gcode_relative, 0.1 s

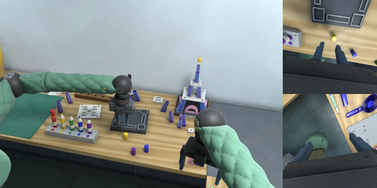R 537 -442 1049, 0 0 -100, 0 -100 0, 110. L 774 3 907, 0 0 -100, 27 -96 0, 34. Base. Camera -110 -560 1767, 74 39 -55, 48 -87 3

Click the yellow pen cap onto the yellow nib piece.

T2 G91 G1 X1.8 Y-3.4 Z-12.7
